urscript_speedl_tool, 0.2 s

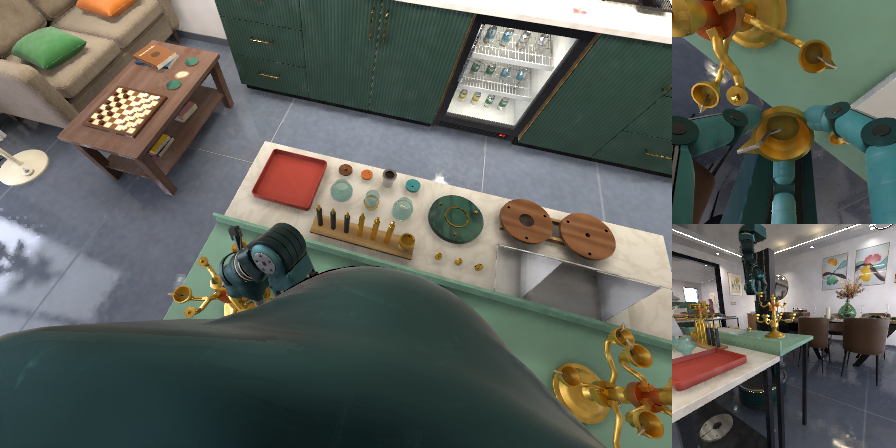R -168 636 160, -5 100 -6, 99 4 -10, 39, tips 0 -28 152, 23 13 152, -26 15 152. Base. Camera 1719, 0 89 46, 100 0 0

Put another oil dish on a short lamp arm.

speedl(in_tool([-0.070, -0.185, -0.032, 0.09, 0.05, -0.36]), a=5)
rq_move(213)
set_thumb([0.000, 0.000, 0.000])
set_index([0.000, 0.000, 0.000])
set_middle([0.000, 0.000, 0.000])
set_base([0.000, 0.000, 0.00])
